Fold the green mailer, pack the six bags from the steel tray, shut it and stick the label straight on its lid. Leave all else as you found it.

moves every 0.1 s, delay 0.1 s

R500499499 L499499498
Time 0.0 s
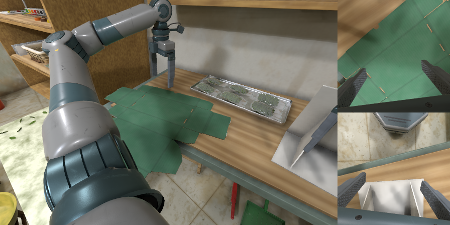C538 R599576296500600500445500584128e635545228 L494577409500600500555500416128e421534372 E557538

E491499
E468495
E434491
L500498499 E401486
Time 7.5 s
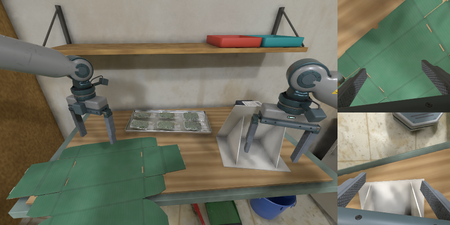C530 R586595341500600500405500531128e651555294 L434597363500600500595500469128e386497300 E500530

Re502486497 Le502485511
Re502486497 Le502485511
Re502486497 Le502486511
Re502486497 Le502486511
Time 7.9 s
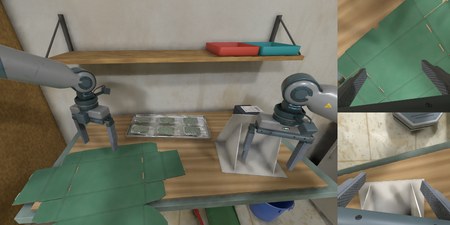C530 R586604341500600500405500531128e652559292 L434606363500600500595500469128e386501303 E500530

Re501485497 Le502486511
Re501485497 Le502486512
Re501484497 Le503486512
Re501484498 Le503487511
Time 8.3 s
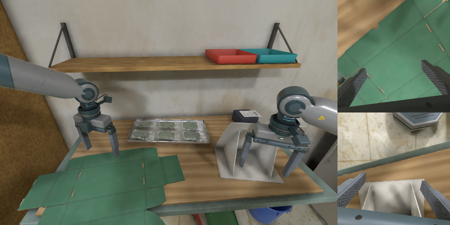C530 R586613341500600500405500531128e652563291 L434615363500600500595500469128e386504306 E500530

Re500486498 Le503489510
R499498499e500489499 Le502492509
Re500492500 L500498499e502493507
Re499494500 Le502495506
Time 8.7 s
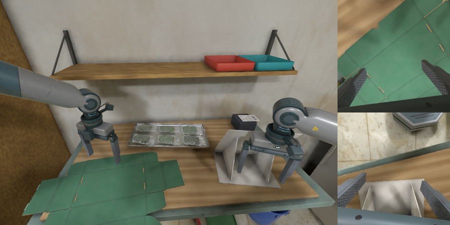C530 R586621341500600500405500531128e653567290 L434622363500600500595500469128e387508309 E500530

R500498499
hold
hold
hold
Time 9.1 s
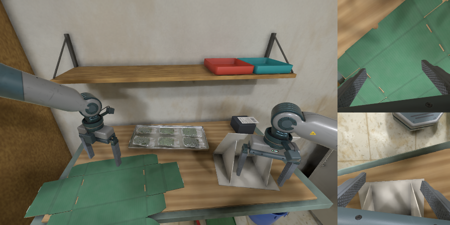C530 R586623341500600500405500531128e653568290 L434625363500600500595500469128e387510309 E500530

E500503
E500519
E500543
E500562
E500561
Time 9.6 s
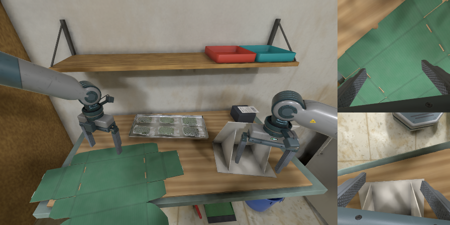C538 R586620342500600500405500531128e653565291 L434622364500600500595500469128e387507311 E500538

hold
hold
hold
hold
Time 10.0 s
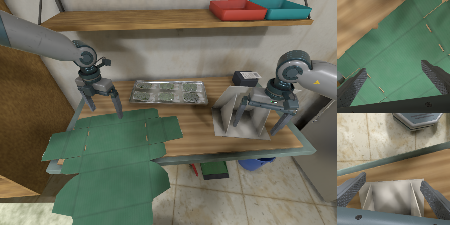C546 R586617343500600500405500531128e653562292 L434619366500600500595500469128e387504312 E500546

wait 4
L499498499
L497497499
L495496499501501500500
L493494500502501500500e498495497
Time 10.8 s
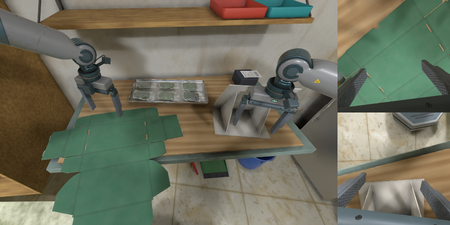C546 R586617343500600500405500531128e653562292 L433618366500600500595500469128e387504312 E500546

L491492500503502500500e497493495
L489490500503502500500e496491493
L487489500503503500500e494492491
L485487500504504499500e493491488
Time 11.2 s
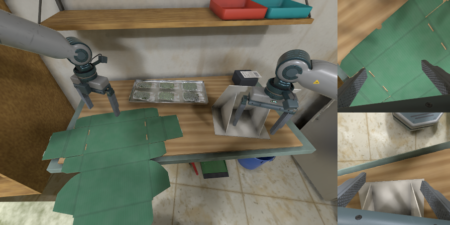C546 R586618343500600500405500531128e653562292 L430616366500600503594501467128e385501309 E500546

L483486500504504500500e492490486
L481484499505504500500e490488483
L479482499505504500500e489488481
L478481498506505499500e488487479
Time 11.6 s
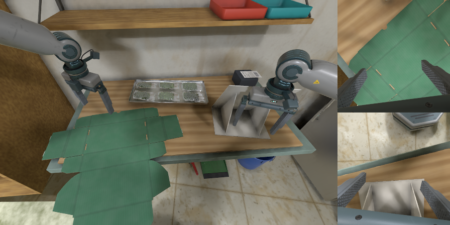C546 R586618344500600500405500531128e653562292 L424611366501600509593502462128e381497303 E500546

L477480498506506499500e487486476
L477479496507506499500e486486474
L476478495507507500500e486487472
L476477494508507500500e485487470
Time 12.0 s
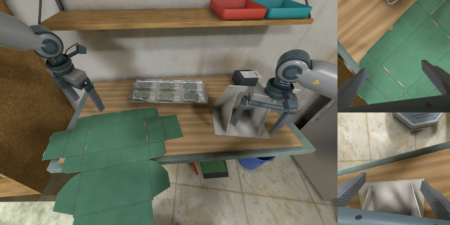C546 R586618344500600500405500531128e653562292 L417605366503599516590504456128e377492294 E500546

L475477493508507499500e484489468
L476477492509508499500e483489465
L477478490509508499500e483491464
L479478489510509499500e482493462
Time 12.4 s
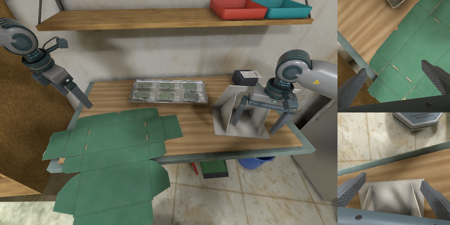C546 R586618344500600500405500531128e653562292 L409597364506596526585508449128e371488281 E500546

L480478488510509498500e482495461
L482479487511510498500e481498460
L484480486511510498500e481500459
L487481486512511498500e481503459
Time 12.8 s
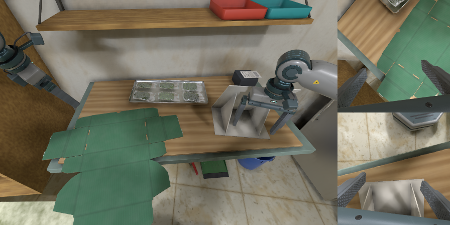C546 R586618344500600500405500531128e653563292 L403591360511593535580513442128e366487270 E500546

L490482485512511498500e482506459
L493483484513511498500e482509458
L495484484513511498500e481513459
L496486484513511498500e481517460
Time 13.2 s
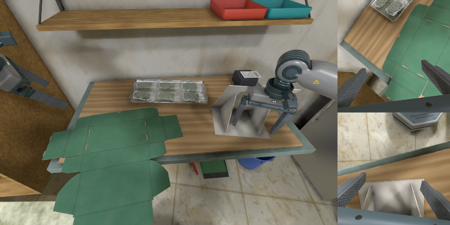C546 R586618344500600500405500531128e653562293 L399585355519586548572521433128e357490252 E500546

L494490483511509497500e480521462
L489496482508505497500e479527464
L485503480504501496500e478532467
L481511479501498496500e478537470
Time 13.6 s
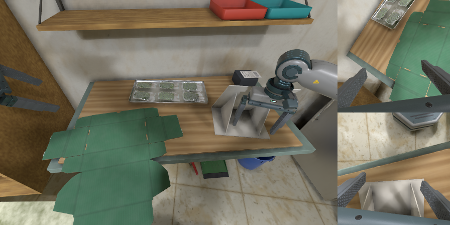C546 R586618344500600500405500531128e653562293 L396583349526579555567526431128e350498238 E500546

L481518479498497495500e479541474
L484522479496496495500e480544479
L489525481495497494500e481546484
L495526483495498494500e482547489
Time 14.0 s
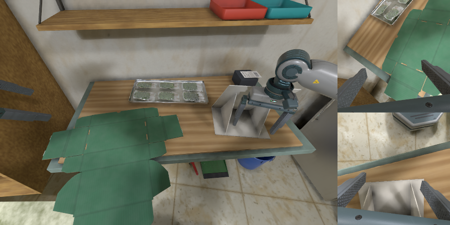C546 R586618344500600500405500531128e653562293 L391588344529579554571521432128e345508231 E500546

L501528485495500494500e484547494
L507528486494502495500e486548499
L513528488494503495500e488548505
L518527491494504495500e489548509
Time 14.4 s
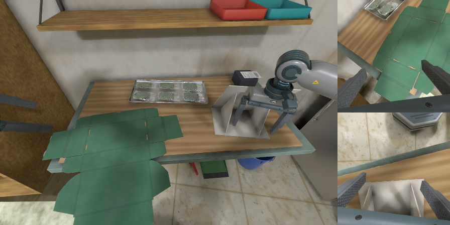C546 R586618344500600500405500531128e653563293 L392599338535580549572511431128e339528228 E500546

L521526493494505496500e491546514
L524525495495507497500e493544518
L527523496495508498500e495541522
L529520497495509498500e497538525
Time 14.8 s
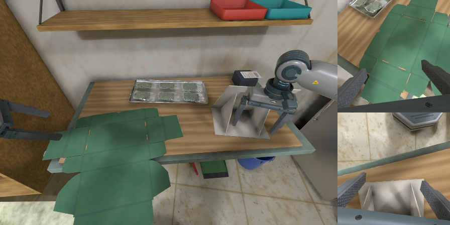C546 R586618344500600500405500531128e653563293 L399608337542581541567503426128e336542232 E500546

L530518498495509499500
L530516498495510500500
L530513499496510501500e501527531
L529511499496510501500e502524533
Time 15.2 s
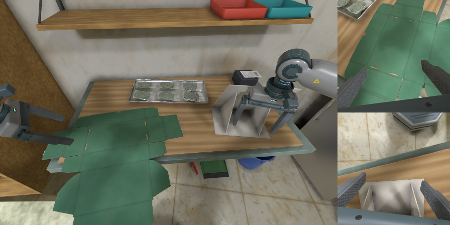C546 R586617344500600500405500531128e653562293 L409614336547583531558498419128e336552241 E500546

Re499498502 L528510500497510502500e504518533
L527509500497511503500e504515534
L526507500497511504500e506511536
L524505500497511505500e507508536
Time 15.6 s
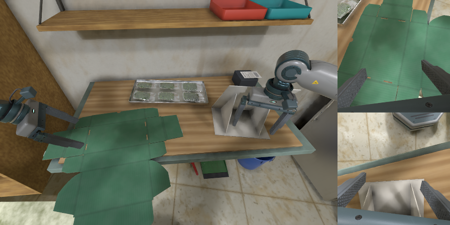C546 R586618344500600500405500531128e653562293 L418618337548585523548496412128e337558252 E500546

L521504500498510505500e508505534
L519503500498510506500e507503532
L517502500499509506500e508501531
L515501500499509506500e508499529
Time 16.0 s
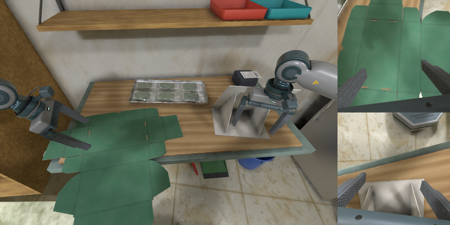C546 R586618344500600500405500531128e653562293 L425619337544588515538497407128e340559262 E500546

L513500500499508506500e508497527
L511500500499508506500e508496525
L509500500499507506500e508495524
L508499500499506506500e508495523
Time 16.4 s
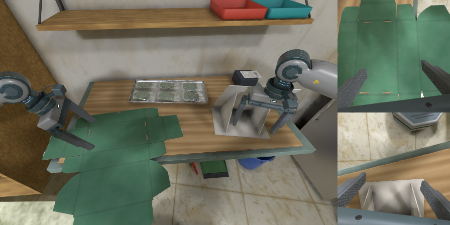C546 R586618344500600500405500531128e653562293 L428620337540591511530498405128e341558268 E500546

L506499500500505506500e507495519
L505498500500505505500e507495517
L504498500500504505500e506495515
L503499500500504504500e506495514
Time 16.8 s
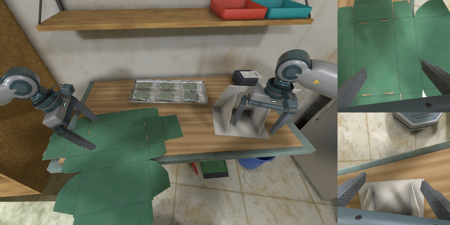C546 R586618344500600500405500531128e653562292 L430620338535593508524499403128e344557275 E500546

L502499500500503504500e505496512
L502498500e504496509
L501498500500502502500e503497507
hold
